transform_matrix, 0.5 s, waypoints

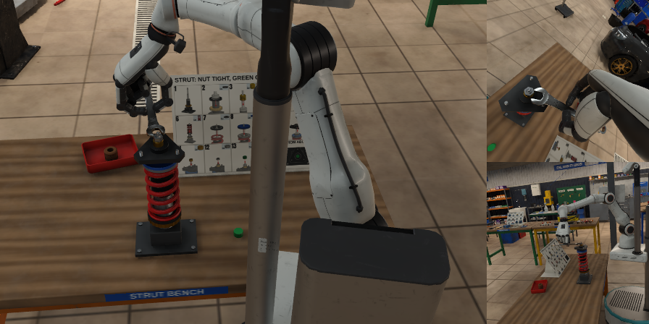R 432 486 1032, 5 -20 -98, -29 93 -20, 4, tips 24 47 156, 27 81 156, 9 64 89, -14 61 79, -32 59 72. Base. Camera -739 114 1861, 77 9 -63, 14 -99 2
matrix: -0.955 -0.294 0.048 0.432 -0.297 0.934 -0.198 0.486 0.014 -0.203 -0.979 1.032; gripper: 0.004; thumb: 0.024 0.047 0.156; index: 0.027 0.081 0.156; middle: 0.009 0.064 0.089; ring: -0.014 0.061 0.079; little: -0.032 0.059 0.072
base: 0.000 0.000 0.000

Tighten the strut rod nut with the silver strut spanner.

matrix: -0.954 -0.295 0.048 0.441 -0.298 0.934 -0.197 0.493 0.014 -0.202 -0.979 1.032; gripper: 0.000; thumb: 0.025 0.054 0.152; index: 0.027 0.076 0.154; little: -0.031 0.059 0.072
